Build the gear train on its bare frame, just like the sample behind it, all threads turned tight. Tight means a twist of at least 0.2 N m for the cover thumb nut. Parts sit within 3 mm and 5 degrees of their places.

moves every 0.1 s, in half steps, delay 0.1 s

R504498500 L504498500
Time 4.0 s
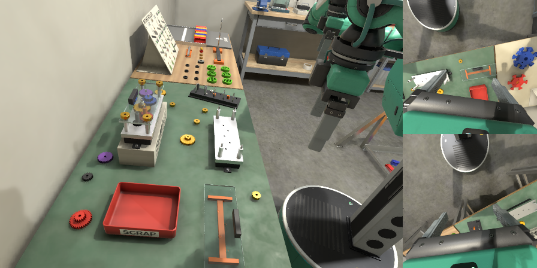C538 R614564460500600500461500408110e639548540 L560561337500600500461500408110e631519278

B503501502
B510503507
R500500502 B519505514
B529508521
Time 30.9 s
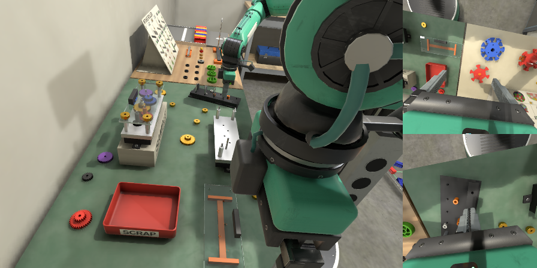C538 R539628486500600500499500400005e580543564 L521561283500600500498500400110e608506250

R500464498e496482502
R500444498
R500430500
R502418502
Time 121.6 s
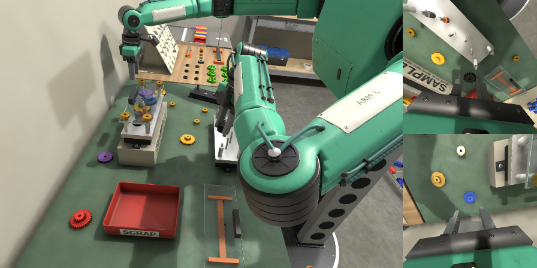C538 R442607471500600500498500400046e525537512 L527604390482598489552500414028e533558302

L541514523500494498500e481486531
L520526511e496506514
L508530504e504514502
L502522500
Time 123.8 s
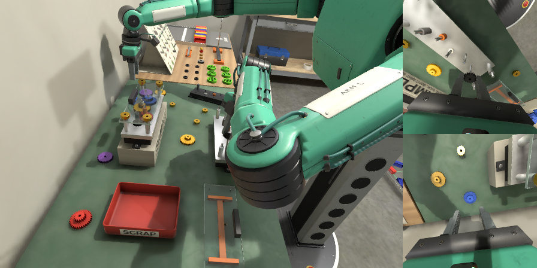C538 R442607471499600500498500400046e525537512 L532614394483598488555499416028e530558309

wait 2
L502500500
L502502500
hold
L502500500
L500502500
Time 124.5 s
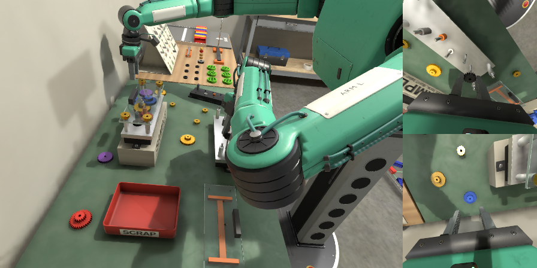C538 R442607471500600500498500400046e525537512 L532615394483598488555499416028e530558309

L500506498
L502508498
L502508498
L502508500
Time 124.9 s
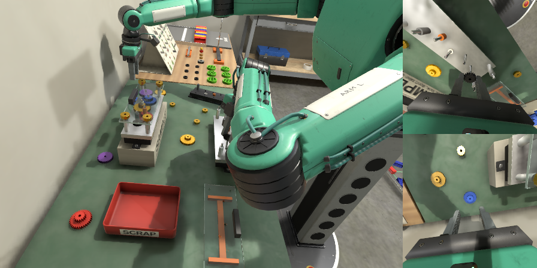C538 R442607471500600500498500400046e525537512 L532616394483598488555499416028e530559309

L502508500
hold
hold
hold
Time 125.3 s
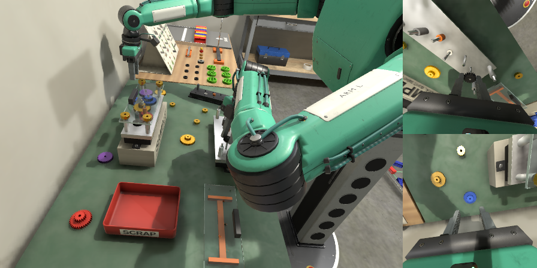C538 R442607471500600500498500400046e525537512 L532618394483598488555499416028e531560309

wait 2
L502504498
L502508498
L502516498
L502520500
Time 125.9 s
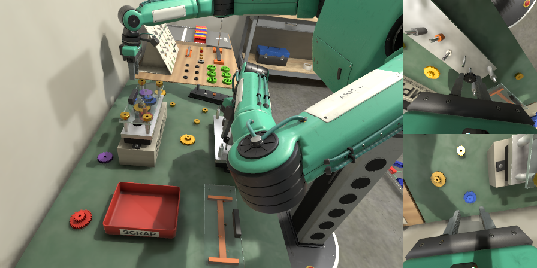C538 R442607471499600500498500400046e525537512 L532619394483598488555499416028e531560309

L500524500
L500524500
L502520500e500504500
L502516498
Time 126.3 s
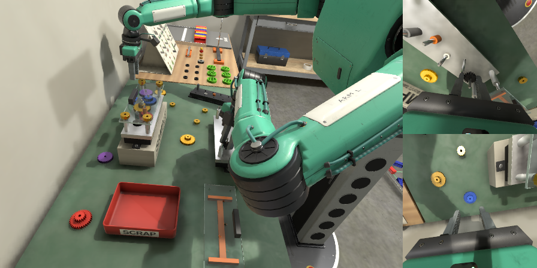C538 R442607471499600500498500400046e525537512 L532624394484598488555499416028e532563309

L500512498
L502508498
L502504498500498502500
hold
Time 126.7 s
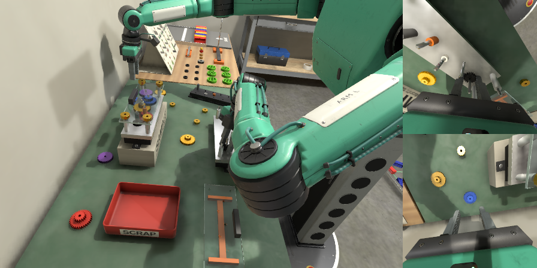C538 R442607471499600500498500400046e525537512 L533627394483598488555499416028e533563309

hold
L500500498500500500515
L500500498500500500508
hold
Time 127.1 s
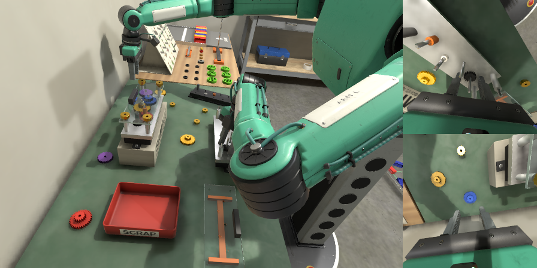C538 R442607471500600500498500400046e525537512 L532627394483598488555500417043e533564309

hold
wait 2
L502482500
L502466502
L500446502
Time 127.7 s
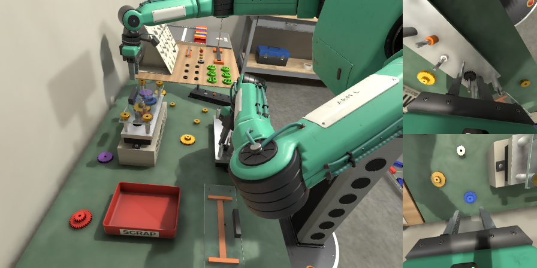C538 R442607471500600500498500400046e525537512 L532626394483598488555500417036e533563309

L498432502e482466501
L496422498e482458499
L490424492e486458492
L471444477500506498500
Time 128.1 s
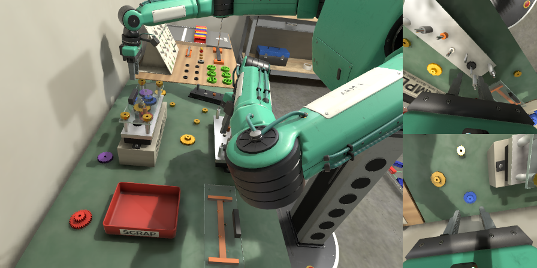C538 R442607471500600500498500400046e525537512 L532613394483598489555500417036e529557309

L453470459500512496500
L438490448502514496500
L430500444502514496500
L426504440502514494500
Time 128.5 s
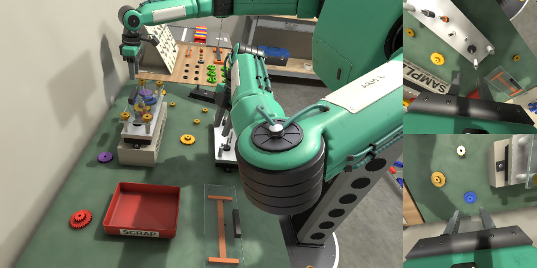C538 R442607471500600500498500400046e525537512 L522605386484598490549499413036e531549299

L424504438502516494504
L424504438502516496500e525474455
L426504440502516496500e521476465
L426506438502514496497e519482471
